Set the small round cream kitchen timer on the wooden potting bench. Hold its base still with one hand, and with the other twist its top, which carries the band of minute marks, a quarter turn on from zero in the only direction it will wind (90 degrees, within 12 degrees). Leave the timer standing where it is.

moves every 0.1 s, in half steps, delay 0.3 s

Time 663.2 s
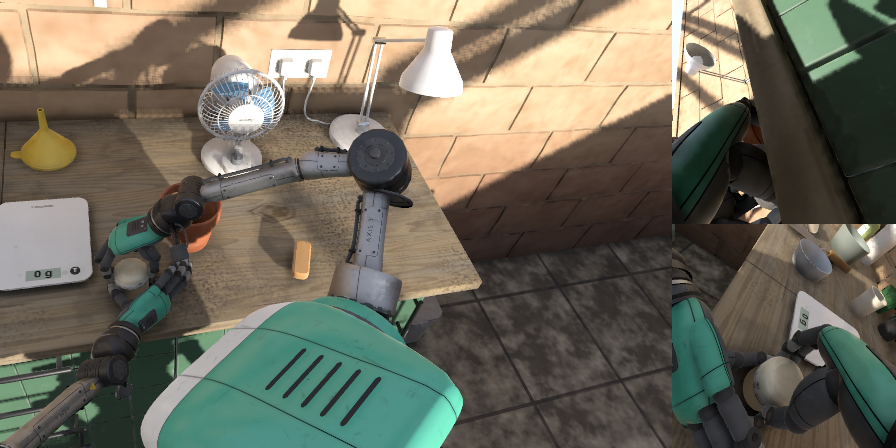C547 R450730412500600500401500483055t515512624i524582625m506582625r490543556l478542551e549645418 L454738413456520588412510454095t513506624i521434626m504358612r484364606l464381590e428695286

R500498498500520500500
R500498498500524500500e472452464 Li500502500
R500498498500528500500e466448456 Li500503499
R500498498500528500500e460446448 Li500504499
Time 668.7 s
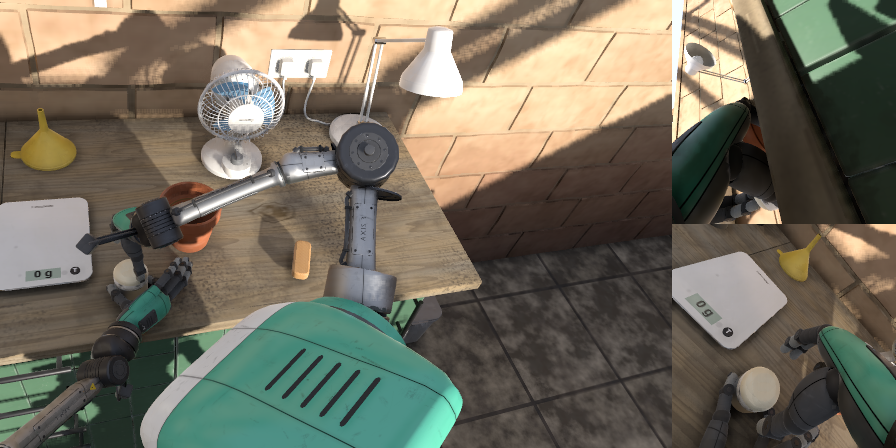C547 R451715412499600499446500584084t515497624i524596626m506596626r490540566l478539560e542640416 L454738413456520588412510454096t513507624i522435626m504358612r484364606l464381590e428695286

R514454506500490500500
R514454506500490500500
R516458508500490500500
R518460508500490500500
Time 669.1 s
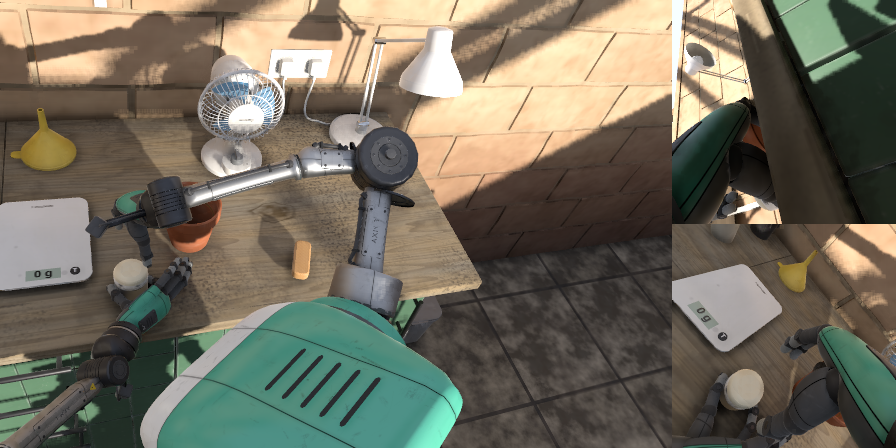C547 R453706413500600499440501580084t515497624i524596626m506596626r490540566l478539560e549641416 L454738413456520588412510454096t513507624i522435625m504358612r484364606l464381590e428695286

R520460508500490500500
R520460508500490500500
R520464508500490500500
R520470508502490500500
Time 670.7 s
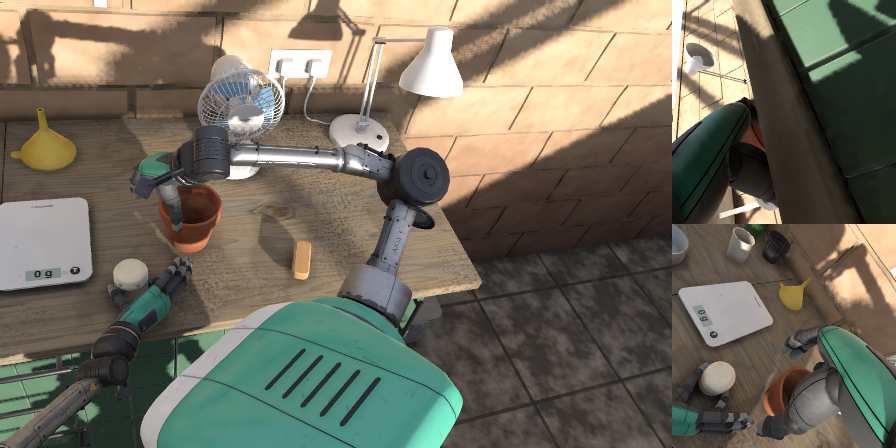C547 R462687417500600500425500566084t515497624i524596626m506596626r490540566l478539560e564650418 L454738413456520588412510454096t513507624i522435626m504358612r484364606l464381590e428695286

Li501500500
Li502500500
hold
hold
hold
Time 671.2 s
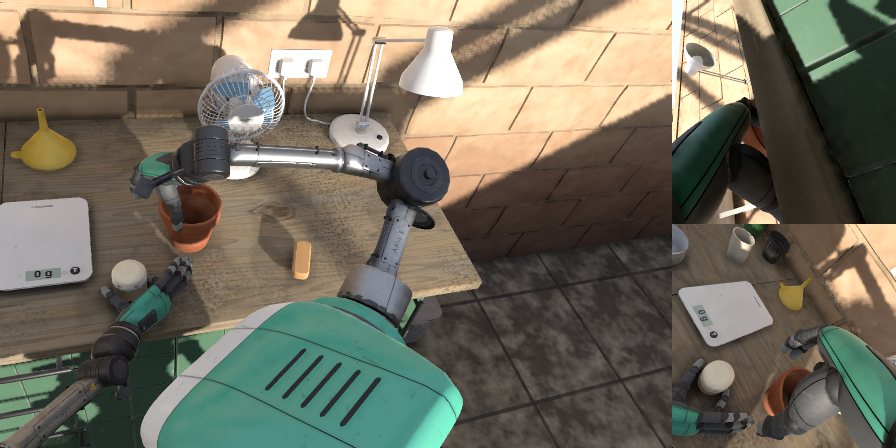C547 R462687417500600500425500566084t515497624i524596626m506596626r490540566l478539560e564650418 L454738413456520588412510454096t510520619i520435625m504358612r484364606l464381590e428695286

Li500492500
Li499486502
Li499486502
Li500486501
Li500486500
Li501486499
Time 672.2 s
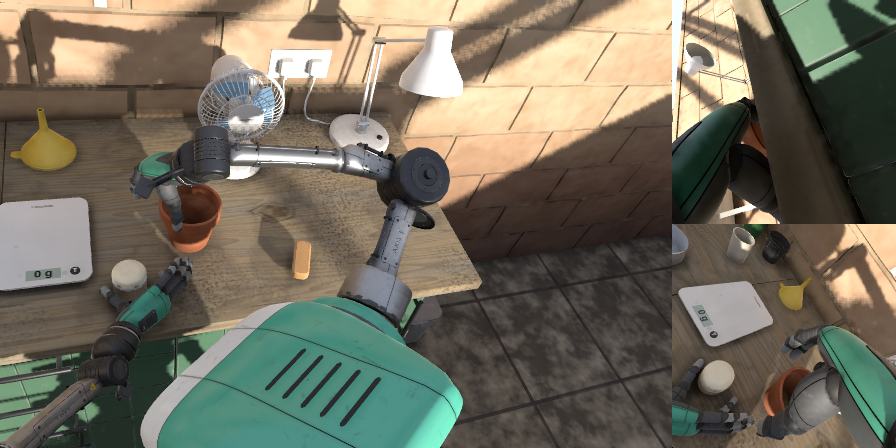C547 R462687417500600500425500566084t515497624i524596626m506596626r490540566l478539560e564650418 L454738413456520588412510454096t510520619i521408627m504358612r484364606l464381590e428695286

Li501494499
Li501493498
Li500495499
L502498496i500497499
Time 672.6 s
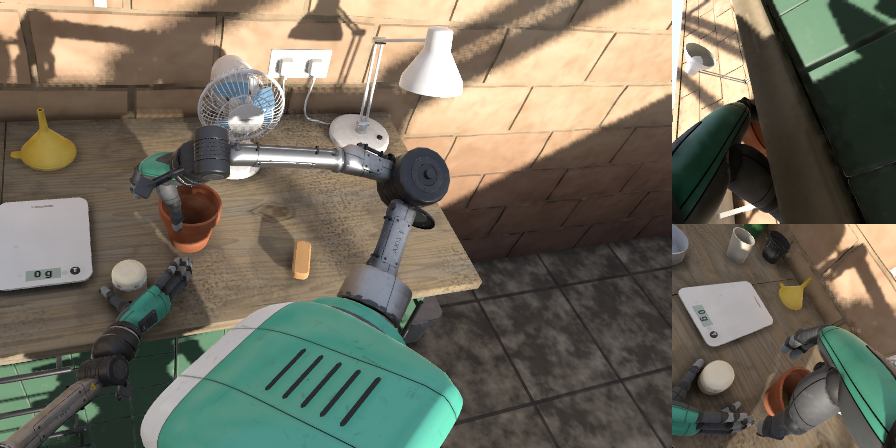C547 R462687417500600500425500566084t515497624i524596626m506596626r490540566l478539560e564650418 L454738413456520588412510454096t510520619i521398625m504358612r484364606l464381590e428695286

L504498490
L506494482i500499500
L508492476
L510488472e490476486
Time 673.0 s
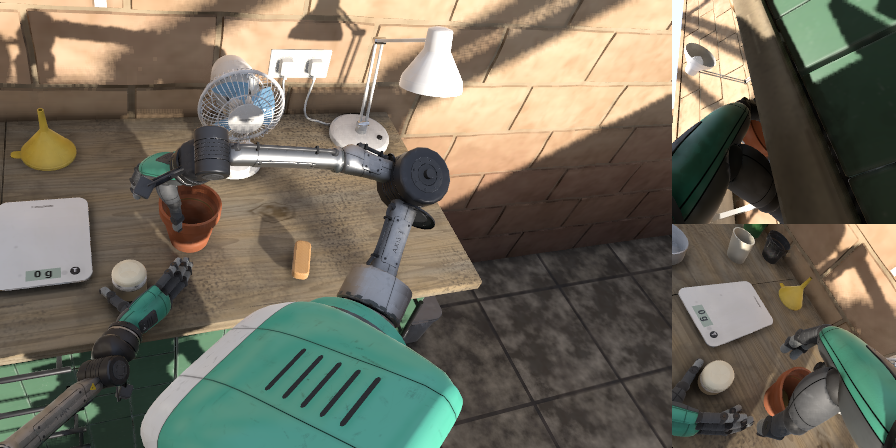C547 R462687417500600500425500566084t515497624i524596626m506596626r490540566l478539560e564650418 L454738412456520588412510454096t510520619i521391623m504358612r484364606l464381590e428695286

L512488468e490472486
L512486466
L510486466
L508484466
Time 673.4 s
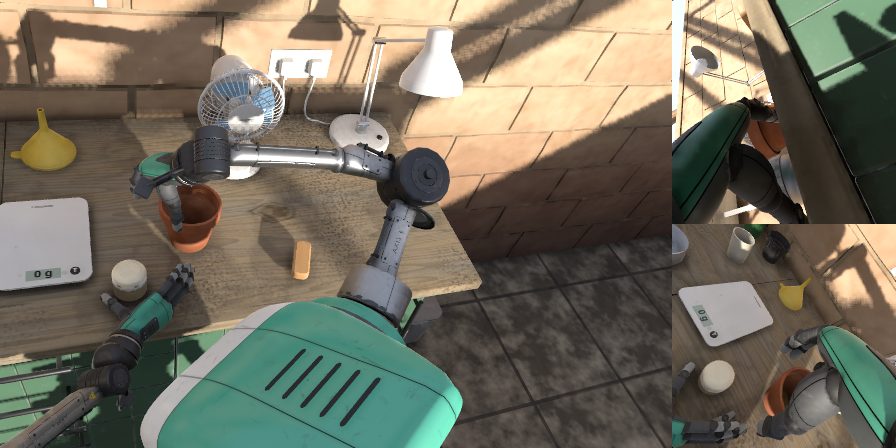C547 R462687417500600500425500566084t515497624i524596626m506596626r490540566l478539560e564650418 L456736407456520588412510454096t510520619i521391623m504358612r484364606l464381590e426692284

L508484466
L508482466
L508480466
L510478468
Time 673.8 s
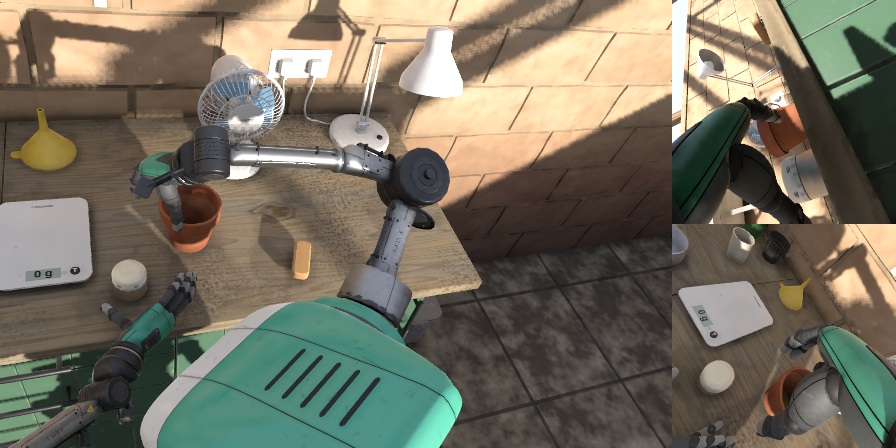C547 R462687417500600500425500566084t515497624i524596626m506596626r490540566l478539560e564650418 L458733400456520588412510454096t510520619i521391623m504358612r484364606l464381590e424687279

L510480468
L512478468e496472480
L510478466e498472480
L510476470e498474480
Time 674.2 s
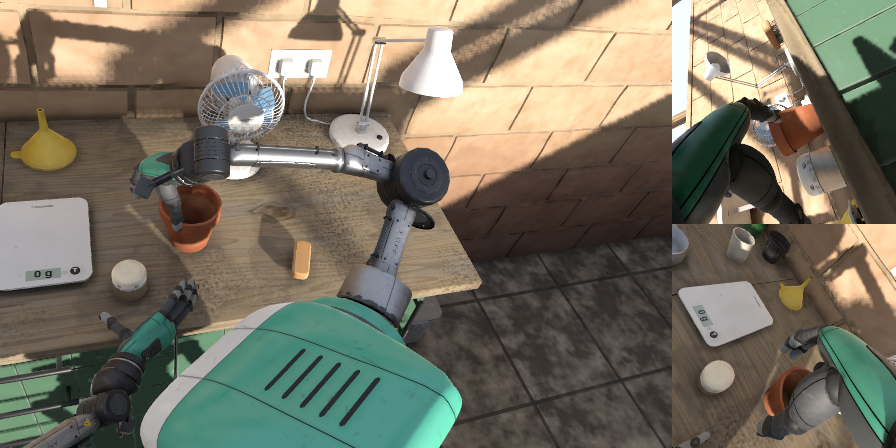C547 R462687417500600500425500566084t515497624i524596626m506596626r490540566l478539560e564650418 L460729393456520588412510454096t510520619i521391623m504358612r484364606l464381590e422683274

L508478474e498476482
L506482480e498482484
L504488486
hold
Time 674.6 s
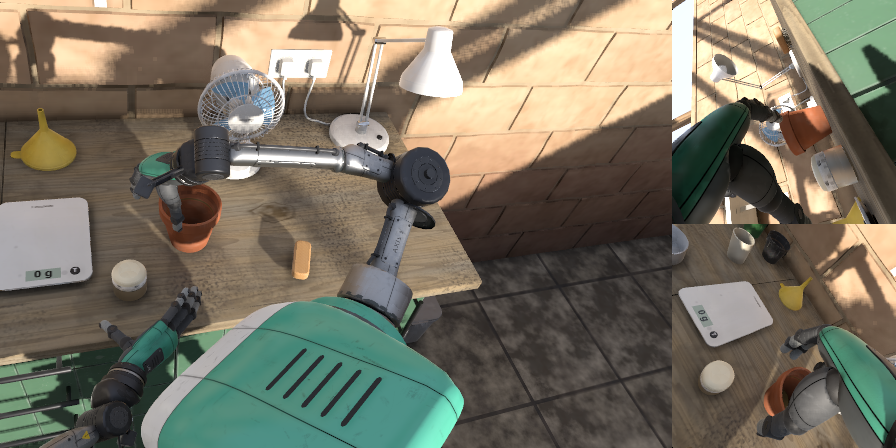C547 R462687417500600500425500566084t515497624i524596626m506596626r490540566l478539560e564650418 L462725386456520588412510454096t510520619i521391623m504358612r484364606l464381590e422678269

hold
L500500500
hold
hold
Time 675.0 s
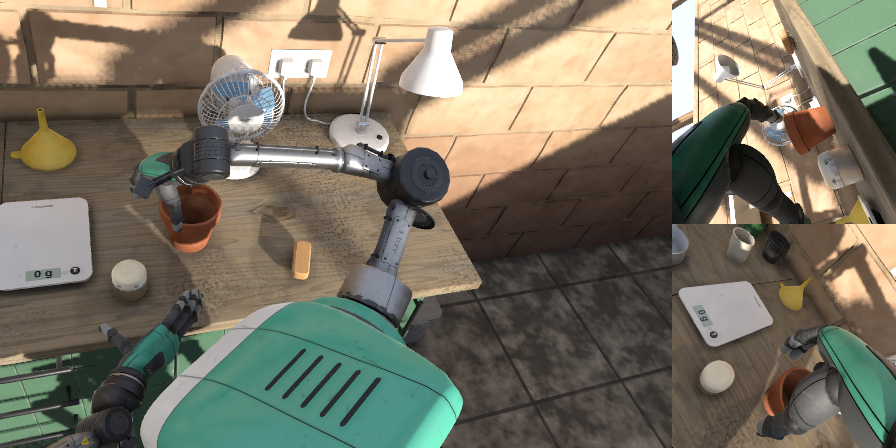C547 R462687417500600500425500566084t515497624i524596626m506596626r490540566l478539560e564650418 L463723384456520588412510453096t510520619i521391623m504358612r484364606l464381590e421675267

hold
hold
hold
hold
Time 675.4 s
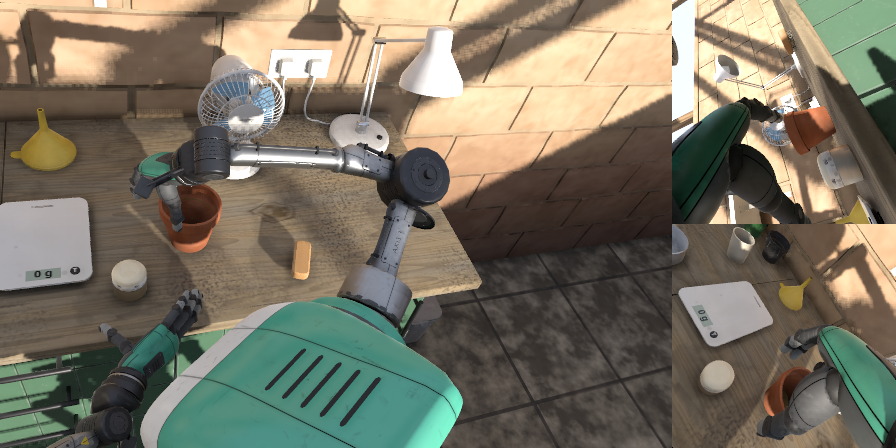C547 R462687417500600500425500566084t515497624i524596626m506596626r490540566l478539560e564650418 L463723384456520588412510454096t510520619i521391623m504358612r484364606l464381590e421675267

hold
hold
hold
hold
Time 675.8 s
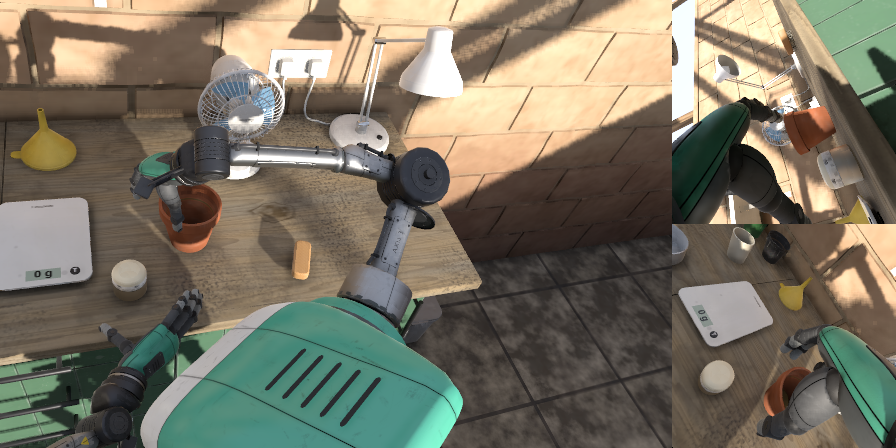C547 R462687417500600500425500566084t515497624i524596626m506596626r490540566l478539560e564650418 L463723384456520588412510454096t510520619i521391623m504358612r484364606l464381590e421675267

hold
hold
hold
hold
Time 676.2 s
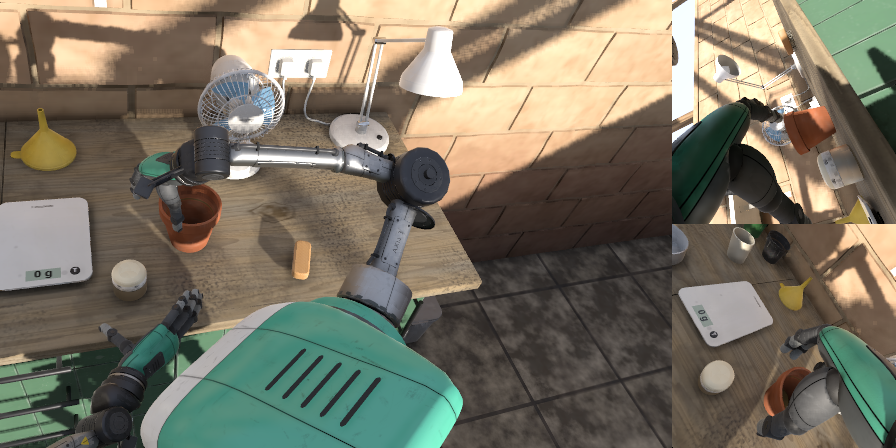C547 R462687417500600500425500566084t515497624i524596626m506596626r490540566l478539560e564650418 L463723384456520588412510454096t510520619i521391623m504358612r484364606l464381590e421675267

hold
hold
hold
hold
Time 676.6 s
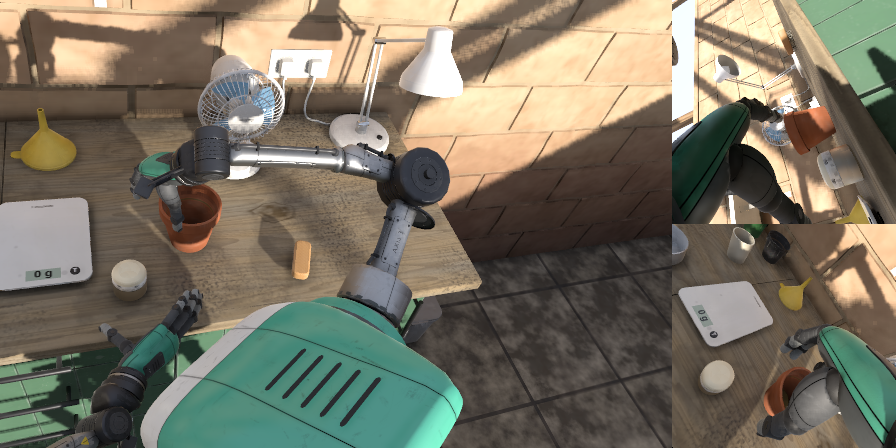C547 R462687417500600500425500566084t515497624i524596626m506596626r490540566l478539560e564650418 L463723384456520588412510454096t510520619i521391623m504358612r484364606l464381590e421675267

done
